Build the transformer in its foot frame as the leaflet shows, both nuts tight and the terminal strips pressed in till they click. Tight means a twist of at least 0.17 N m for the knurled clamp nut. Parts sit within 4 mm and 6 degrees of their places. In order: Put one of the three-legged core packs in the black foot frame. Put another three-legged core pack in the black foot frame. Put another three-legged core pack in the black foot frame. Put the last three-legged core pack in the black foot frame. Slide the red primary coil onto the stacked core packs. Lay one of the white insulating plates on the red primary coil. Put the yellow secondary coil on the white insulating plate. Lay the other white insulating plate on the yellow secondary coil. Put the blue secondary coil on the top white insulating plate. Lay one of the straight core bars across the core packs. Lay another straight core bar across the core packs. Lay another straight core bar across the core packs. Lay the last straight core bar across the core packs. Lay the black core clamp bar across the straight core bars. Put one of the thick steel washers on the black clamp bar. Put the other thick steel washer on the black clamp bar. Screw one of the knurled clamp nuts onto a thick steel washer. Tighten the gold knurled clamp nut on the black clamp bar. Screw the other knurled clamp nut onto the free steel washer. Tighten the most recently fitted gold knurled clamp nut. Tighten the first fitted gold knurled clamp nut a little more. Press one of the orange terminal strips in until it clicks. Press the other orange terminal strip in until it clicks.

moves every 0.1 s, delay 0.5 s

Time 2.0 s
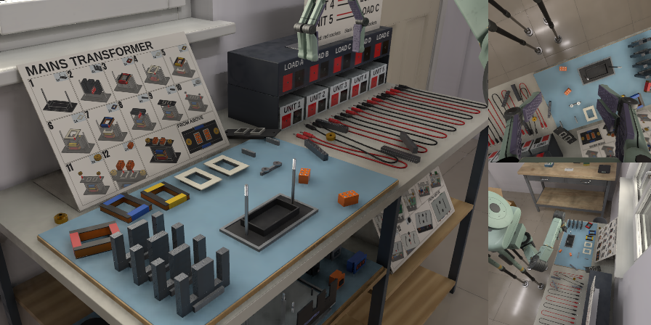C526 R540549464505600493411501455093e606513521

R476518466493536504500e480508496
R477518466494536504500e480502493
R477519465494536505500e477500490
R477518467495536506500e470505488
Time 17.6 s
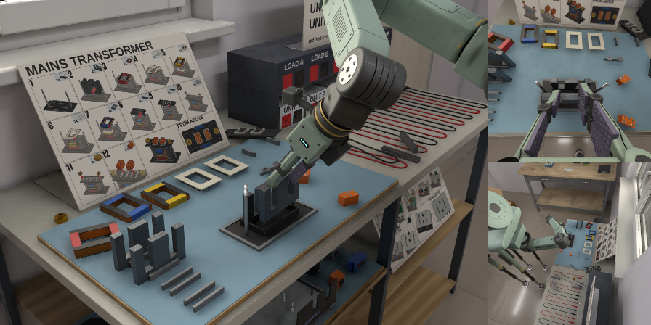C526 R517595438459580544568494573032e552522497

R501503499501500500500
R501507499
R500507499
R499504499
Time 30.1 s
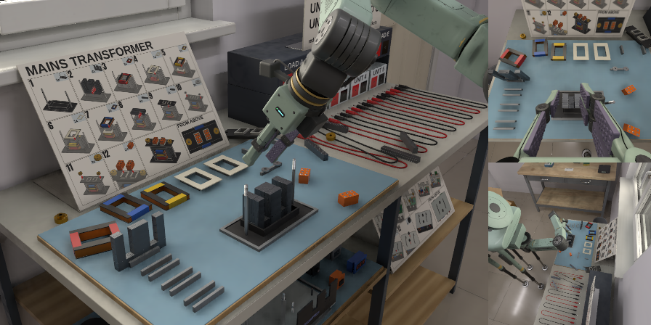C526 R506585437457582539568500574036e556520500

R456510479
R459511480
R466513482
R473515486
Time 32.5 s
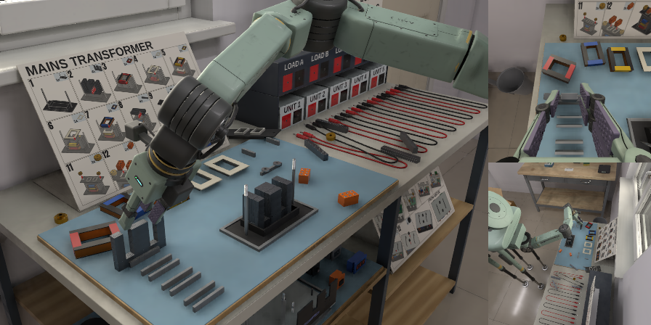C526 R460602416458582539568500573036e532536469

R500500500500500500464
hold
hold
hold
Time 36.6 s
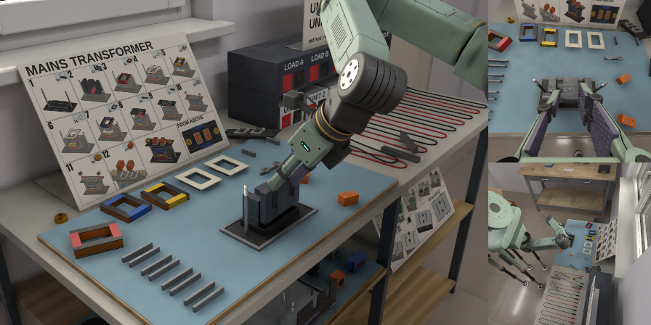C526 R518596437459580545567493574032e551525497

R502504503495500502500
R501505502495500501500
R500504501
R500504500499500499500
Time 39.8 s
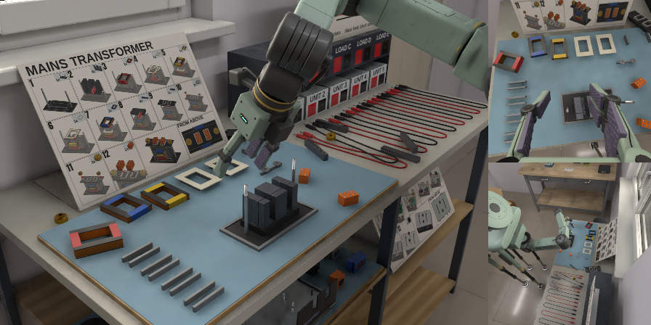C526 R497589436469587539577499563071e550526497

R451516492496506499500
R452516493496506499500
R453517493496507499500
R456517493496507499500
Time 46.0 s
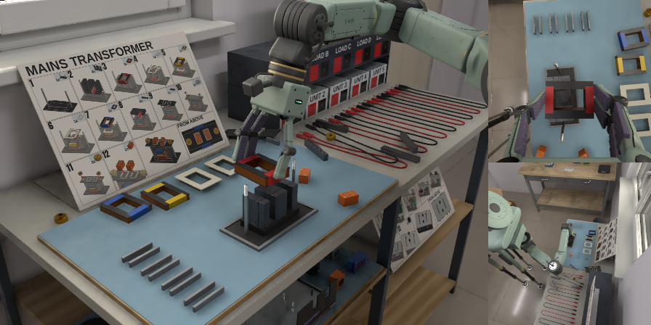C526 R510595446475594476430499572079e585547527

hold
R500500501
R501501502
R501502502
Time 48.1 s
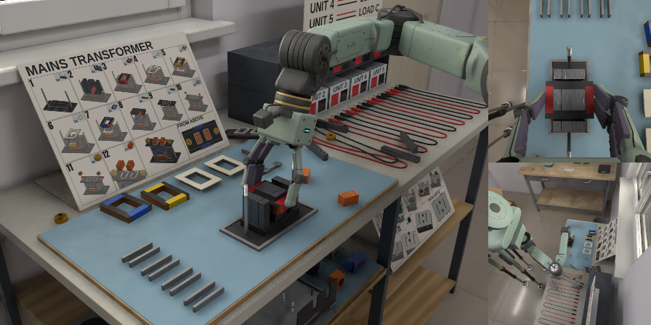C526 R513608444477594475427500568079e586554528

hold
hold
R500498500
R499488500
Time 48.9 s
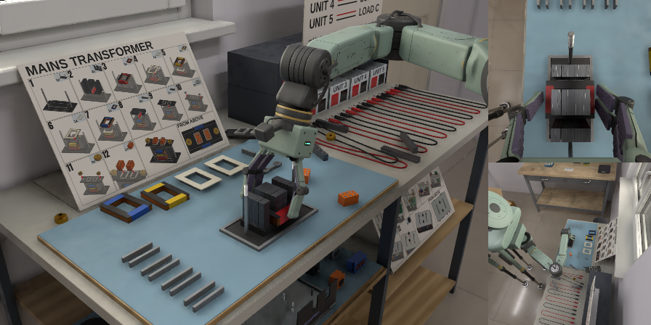C526 R513612444477594475427500568088e586557528

R470491531506500494500
R463506536507500493500
R462514536507500493500
R463517538507500494500
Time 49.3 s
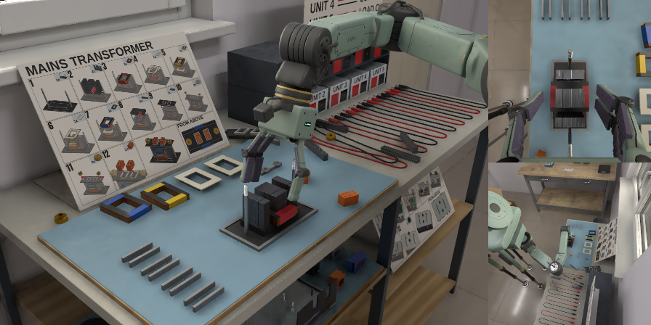C526 R513602444478595477427500568088e585552527

R465517541507500495500
R466517540508500494500
R466518538508500494500
R471518530506500496500
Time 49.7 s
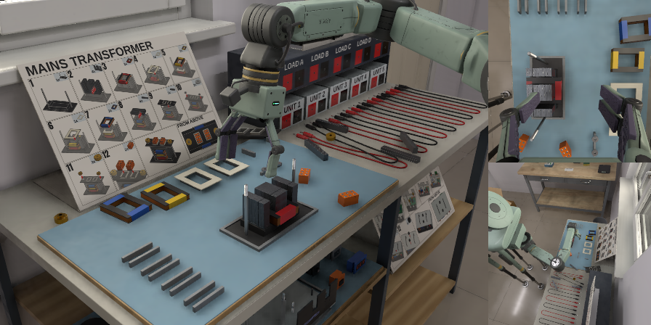C526 R501599456487598485427501568099e579545524

R477518524504500498500
R486520516
R494521510
R498515505
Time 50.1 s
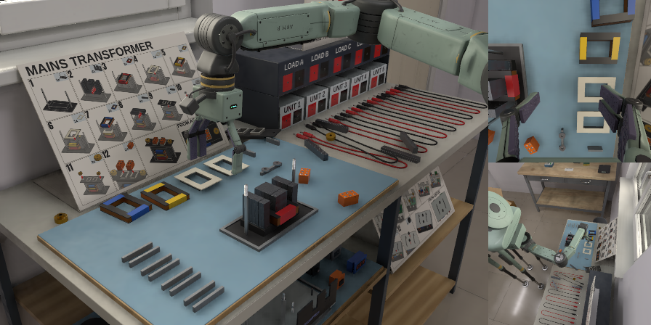C526 R486606473497600495426501568099e569546519

R499506501501500501500
hold
hold
R501503500
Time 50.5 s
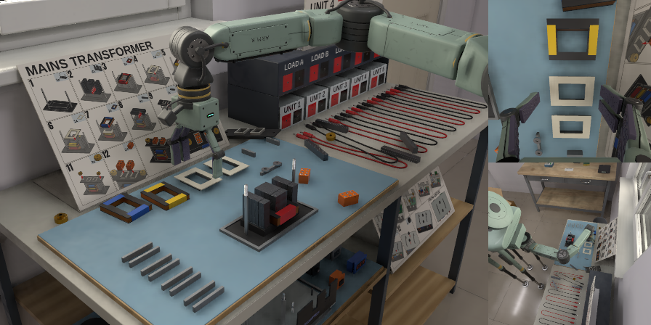C526 R477614482501600499426501568099e561548514

R501506499
R500505499
hold
R500500500
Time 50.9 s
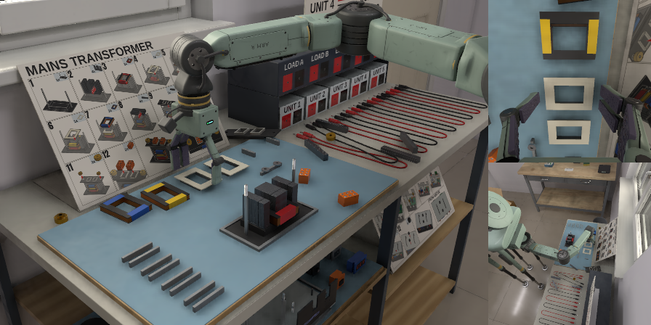C526 R477617482500600500426500568099e561550514

R500500500500500500460
R500500500500500500460
R500500500500500500460
R500500500500500500460
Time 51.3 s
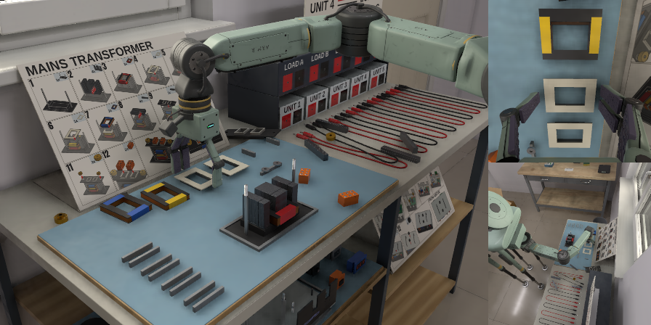C526 R477618482500600500426500568099e561551515

R500500500500500500460
R500500500500500500490
R500500500500500500490
R500500500500500500490
R500498500
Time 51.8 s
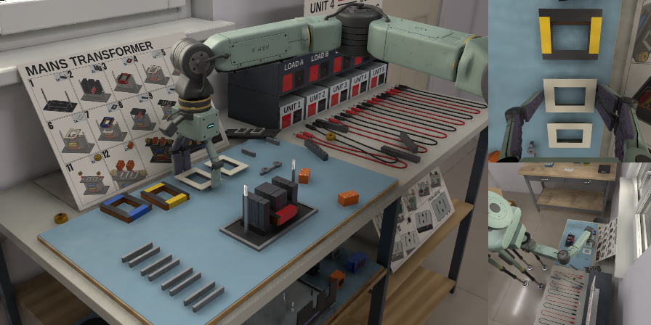C526 R477618482500600500426500568092e561551515

R502489498
R505479496
R509475490
R515477482e506490503
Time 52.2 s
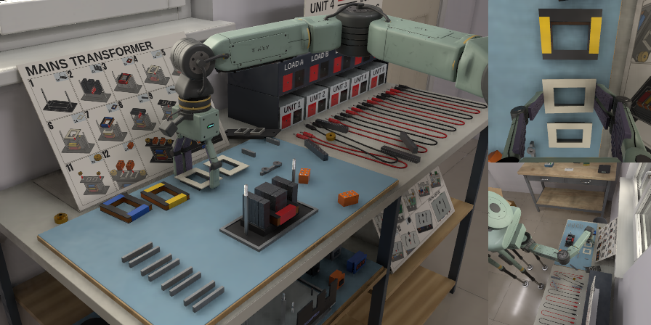C526 R477618482500600500426500568083e561551515

R522478475e507492504
R529477469e510488505
R532478465
R534479464
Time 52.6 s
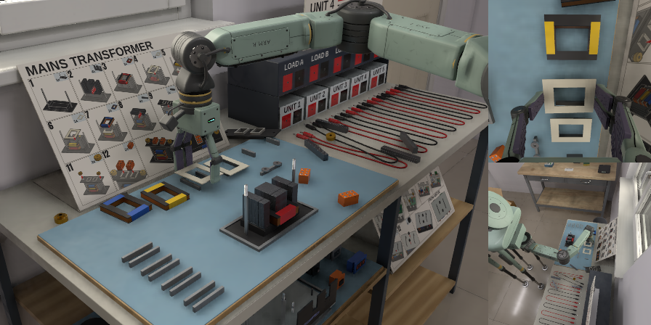C526 R478614481500600500426500568083e562548515

R537481461
R537485461
R536495461
R532505466
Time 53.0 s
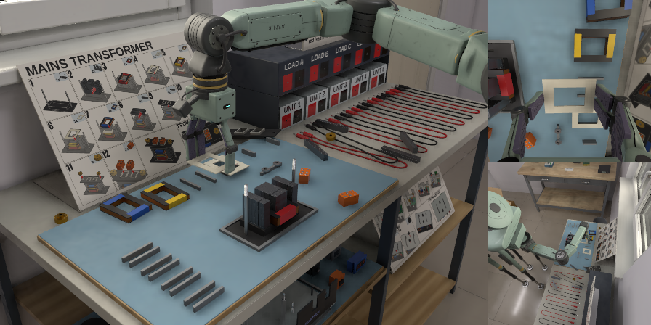C526 R487604471499600500426499568083e566543517

R523514476
R513518486
R506513493
hold
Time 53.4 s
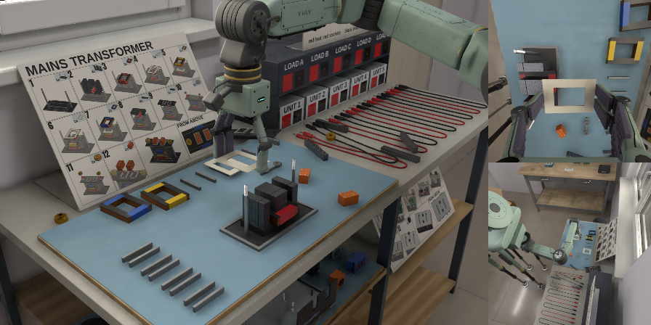C526 R500596457499600501426499568083e568537517

R500500500
hold
R500501500
R500503500500500501500
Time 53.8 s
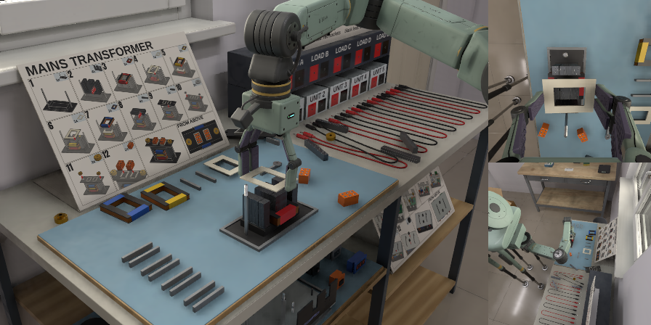C526 R512600444500600500426500568083e567537516

R500505500500501501500
R500505500500501501500
R500503500
R500502500
R500503500
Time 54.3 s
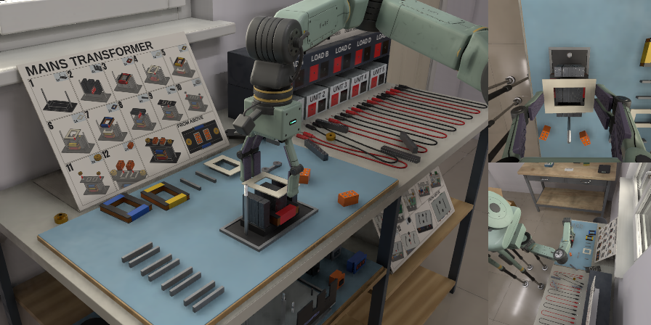C526 R513602444500600500426500568083e567538516

R500503500
R500502500
R500501500
hold
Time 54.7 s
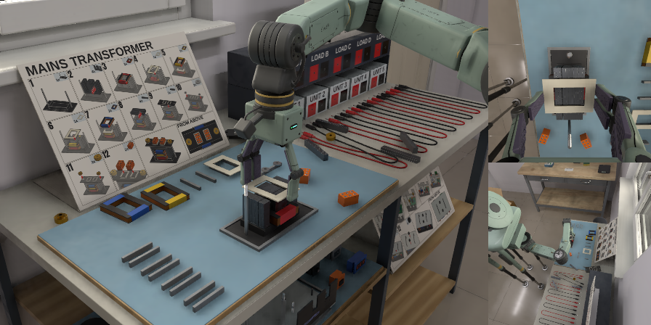C526 R513603444499600500427499568083e567539517

hold
R500509499
R500517499
R500517499
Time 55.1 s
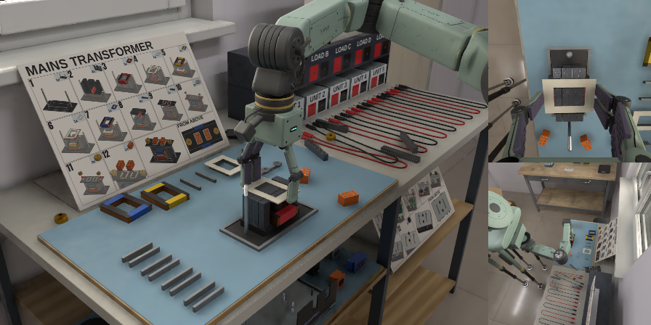C526 R513604444499600500427499568083e567539517

R499512499
R500506499
R500502499500500500514
R500502500499500500509
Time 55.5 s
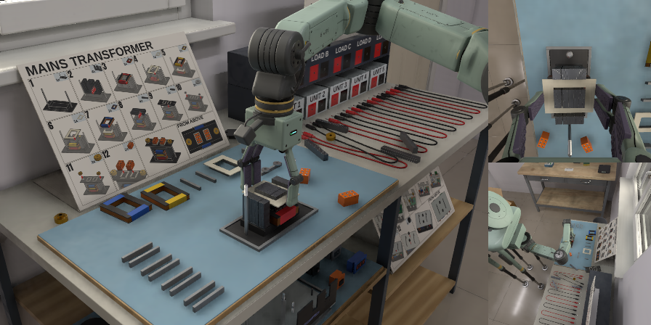C526 R513607444499600500427499568083e567540517

hold
R500500500
R500498499
R500490499
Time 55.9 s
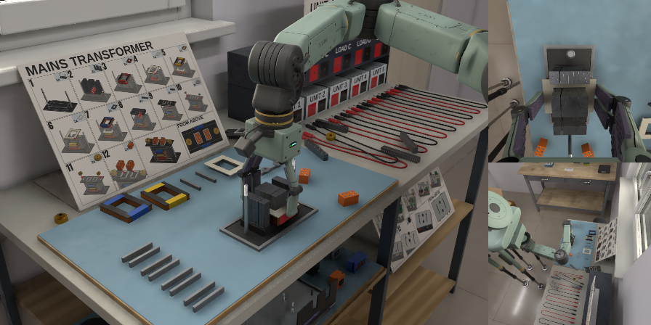C526 R513611444499600501427498568083e566542516

R500480500
R500472501
R498470503500500500505
R486475507
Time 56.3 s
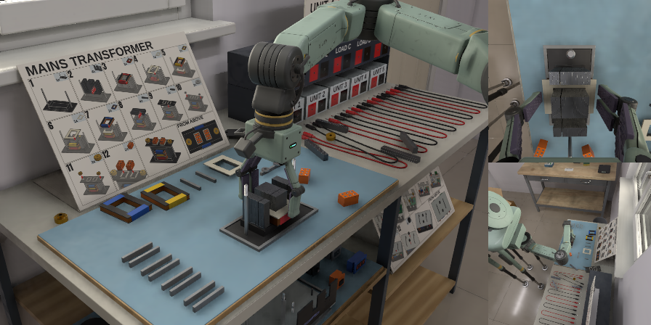C526 R513611443499600500427499568092e566542517

R472484512
R461496516500500499500
R457505518500500499497
R456511518
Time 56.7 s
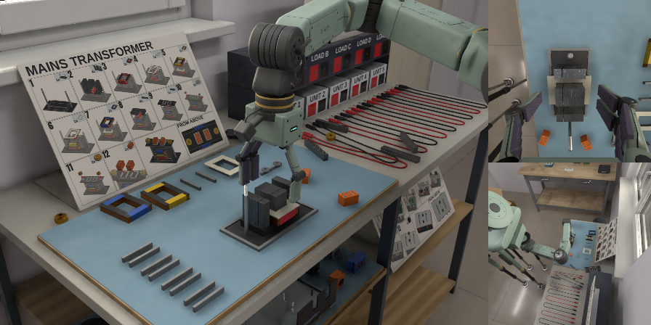C526 R513602443498600500427499568092e567539517

R455514518
R456515518
R458516518
R461516517
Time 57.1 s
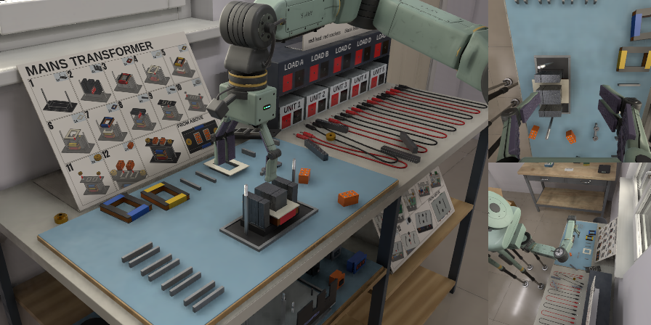C526 R500597449500600500427500568097e565536514

R462517517501500501500
R467518514
R475518510
R481518507
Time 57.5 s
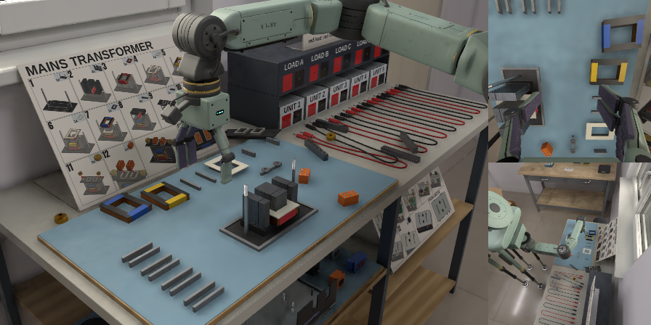C526 R481603457501600499427501568094e557541509

R487518505
R493512503
hold
hold
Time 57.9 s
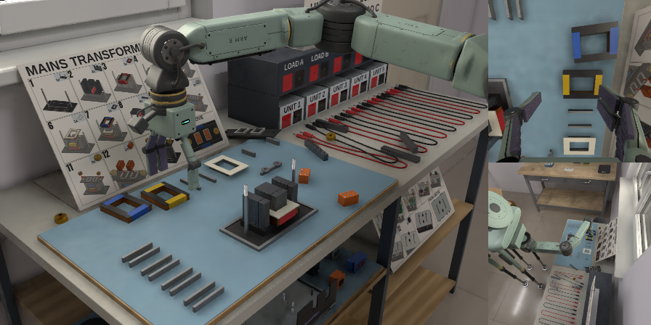C526 R467610463501600500427501568094e549546502

hold
R500506501
R501511501
R501509501
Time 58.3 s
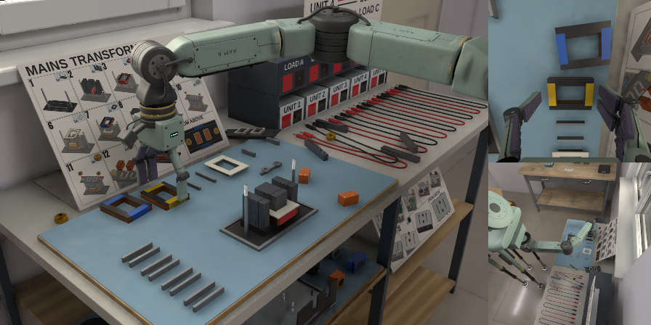C526 R462616465500600500427500568094e546550499

hold
hold
R500500500500499500460
R500500500500499500460
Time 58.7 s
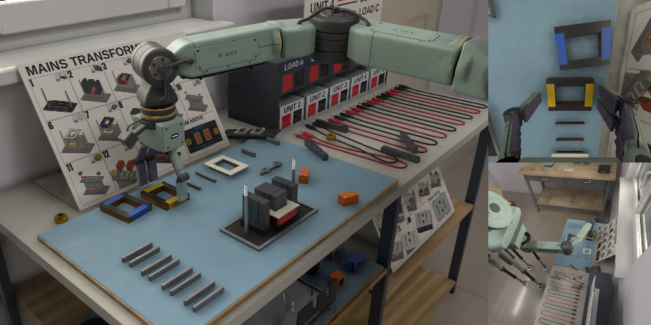C526 R462617465500600500427500568094e546550499

R500500500500500500460
R500500500500500500460
R500500500500500500460
R500500500500500499490
R500500500500500499490
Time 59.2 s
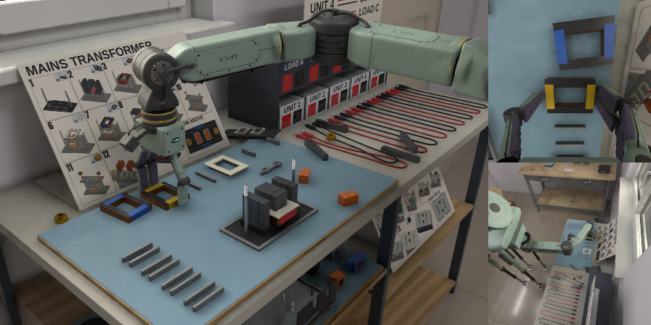C526 R462619466500600500426500568094e546551500

R500500500500500500490
R500499500
R500490500
R501479499
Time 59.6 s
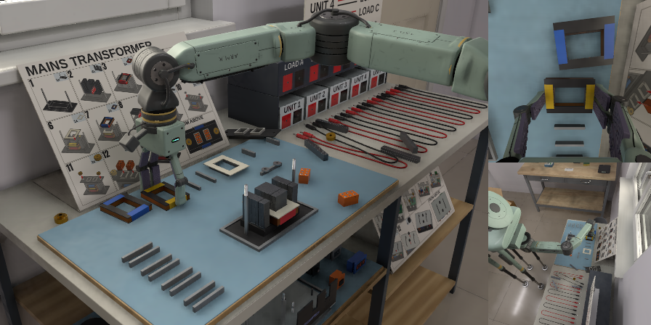C526 R462619466499600500426500568079e546551500

R504471498
R509470496
R523475490e512489512
R537482483
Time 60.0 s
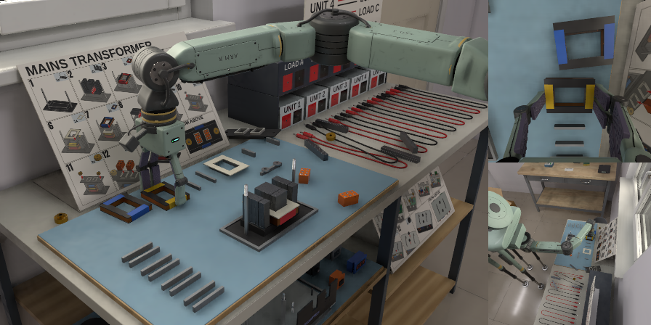C526 R462618466500600500426500568078e546551500

R545485480
R547486479
R547490480
R547491481
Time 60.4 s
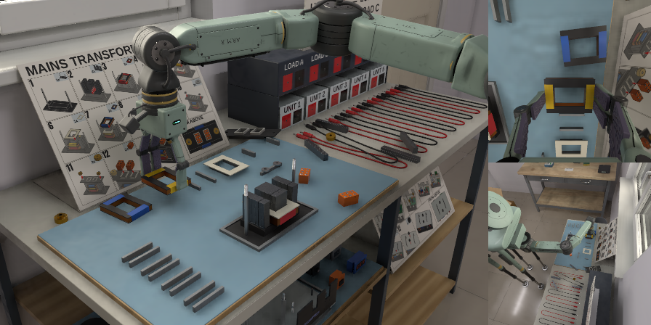C526 R464608465500600500426500568078e547546501

R547492480
R545492479
R538496483
R533499487
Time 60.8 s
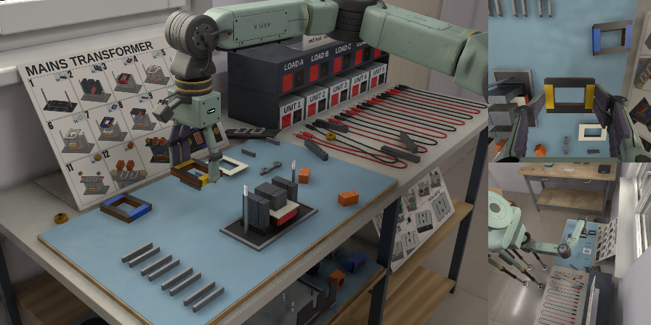C526 R481601457499600501426499568078e556541509

R525505491
R517510494
R509508496
hold
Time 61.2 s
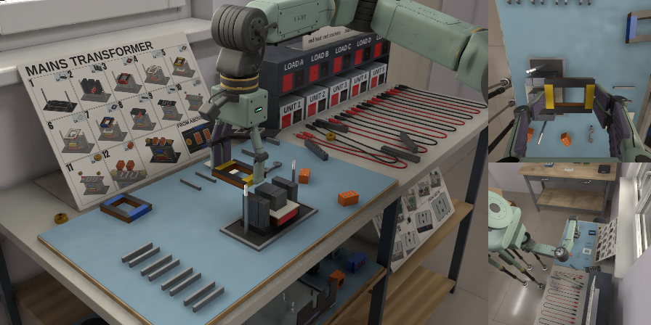C526 R501598448499600500426499568078e564537514

hold
hold
R500500500
R500501501
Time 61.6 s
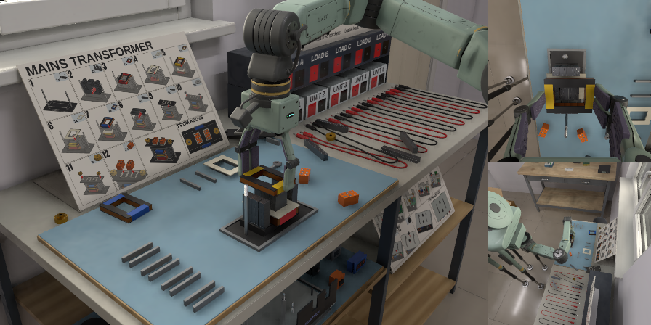C526 R512600444500600500426499568078e567537516

R500501501
R500502501
R500502500
R500502499
R500501499
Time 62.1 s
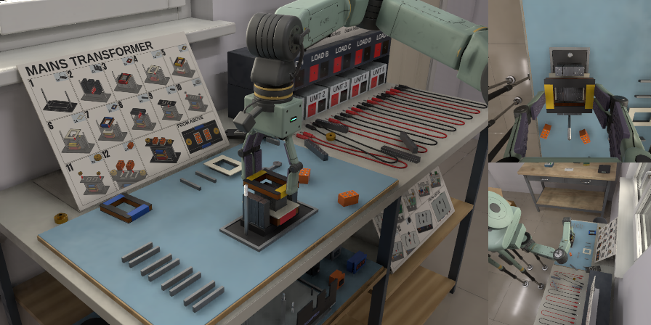C526 R513600444500600500426500568078e567537516

R500502499
R500502499
R500502500
hold
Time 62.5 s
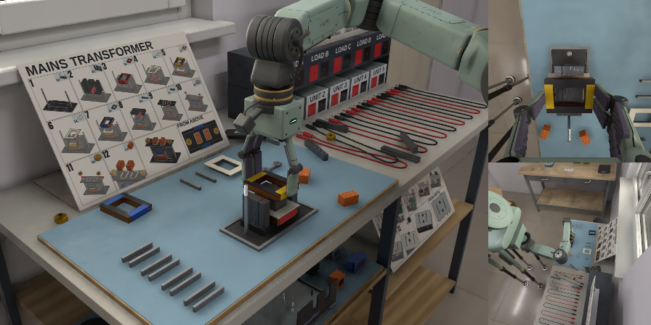C526 R513601444500600500426500568078e567538516

hold
hold
R500506500
R500513501
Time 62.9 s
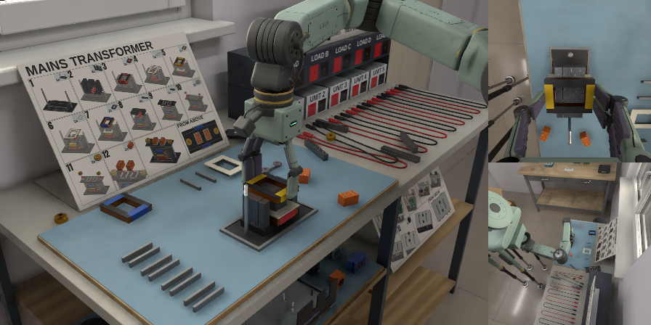C526 R513602444500600500426500568078e567538516

R500514500
R499510500
R500506500
R500502500500501500514
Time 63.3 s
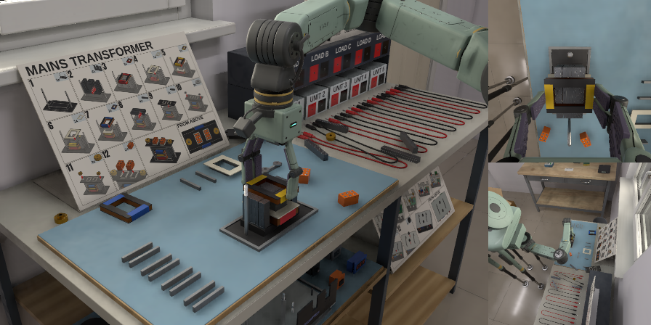C526 R513603444500600500426500568078e567538516

R500500500500500500510
R500500500500500500500
hold
R500498500
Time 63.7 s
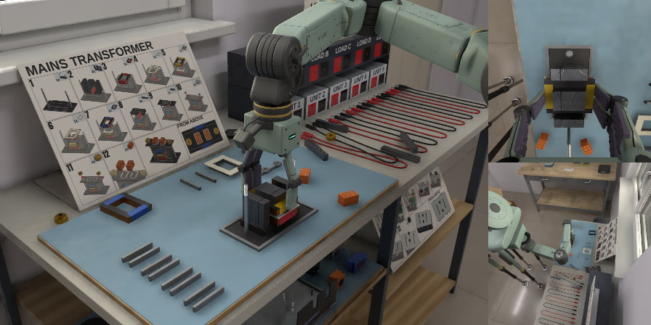C526 R513608444500600500426500568078e566541516

R500488500
R499478501
R497474509
R493477520500500500510
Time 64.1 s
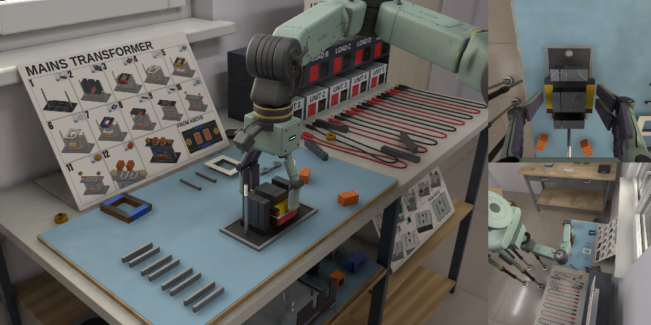C526 R513609444500600500427500568089e566541517

R486488535
R482500545e516510512
R481506549e516512512
R482507550
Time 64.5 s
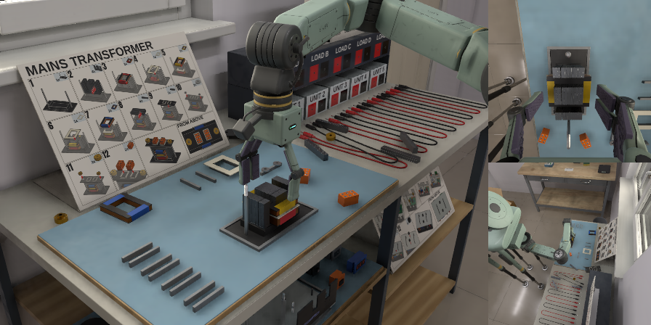C526 R513602444500600500427500568089e567538516

R483508550
R482509550
R480510549
R479512548
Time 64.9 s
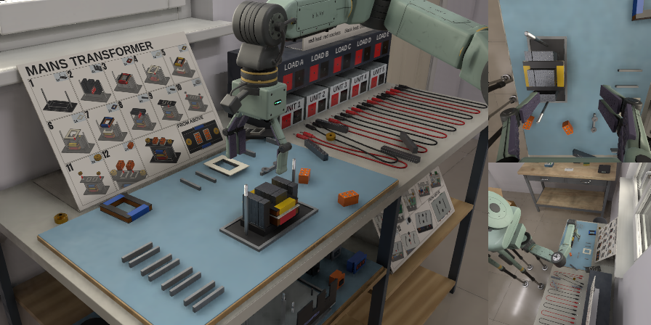C526 R506598460500600500427500568099e573538520

R482518540
R486525530
R493528515
R498525504
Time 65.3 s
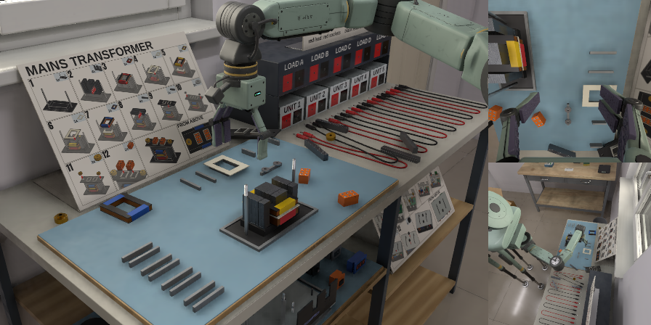C526 R499602482500600500427500568099e579542524

R500516498
hold
hold
hold
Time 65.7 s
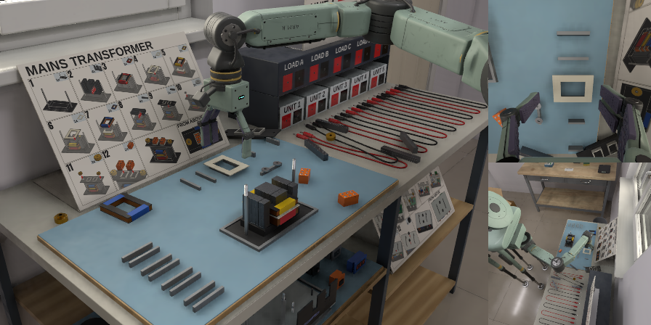C526 R492610497500600499427501568099e578547524

R499504501
R498508501
R499507501
hold
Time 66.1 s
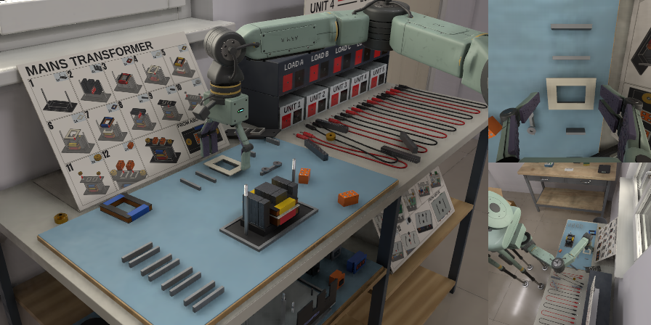C526 R492616497500600500427500568099e578550524

hold
R500500500500500500460
R500500500500500500460
R500500500500500500460
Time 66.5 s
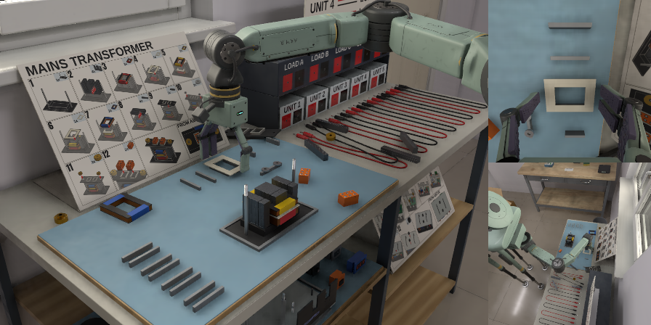C526 R491618497500600500427500568099e578551524

R500500500500499500460
R500500500500500500460
R500500500500500500490
R500500500500500500490
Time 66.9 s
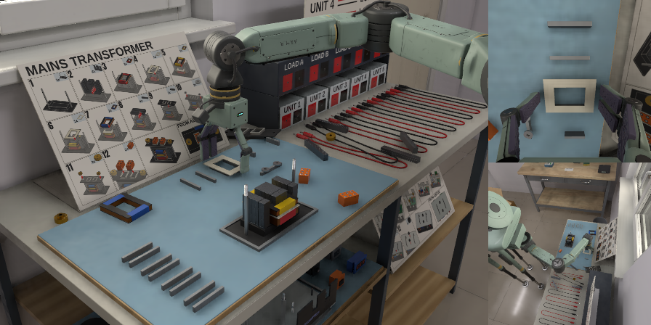C526 R491618498500600500427500568096e578551524

R500500500500500500490
R500499499
R501491497
R502481494
